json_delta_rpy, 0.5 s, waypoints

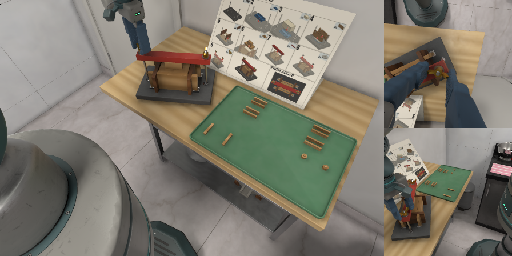R 584 188 967, -1 0 -100, 42 91 -1, 42. Camera 47 -293 1412, 53 29 -80, 43 -90 -5

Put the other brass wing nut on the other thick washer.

{"arm": {"position": {"x": 7.5, "y": -5.0, "z": -0.7}, "rotation": {"roll": 0.4, "pitch": -0.3, "yaw": -21.7}, "grip": 0.40}}
